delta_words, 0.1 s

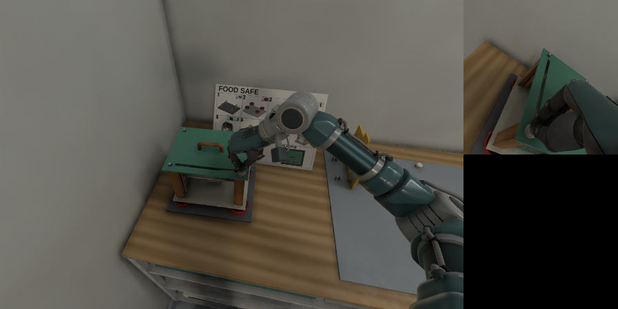R 26 468 374, -1 100 0, -96 -1 27, 0, tips 14 44 123, 20 50 126, 5 47 124, -11 43 56, -22 42 51. Base. Head -5 48. Camera 717, 0 74 67, 100 0 0

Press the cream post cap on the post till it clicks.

R right 2 down 2 away 2 tipaway 0 open 1t505524488i499486494m500490494r500500500l501499501 B500500500 E499501
